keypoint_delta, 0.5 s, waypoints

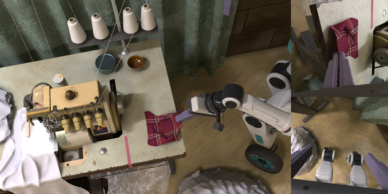R 257 934 891, 0 100 0, 58 0 81, 128. L 33 1116 501, -61 79 8, -79 -60 -13, 2. Camera 1174, -7 88 47, 100 8 0

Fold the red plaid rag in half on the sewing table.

R500500500 L437458500571546492569531491
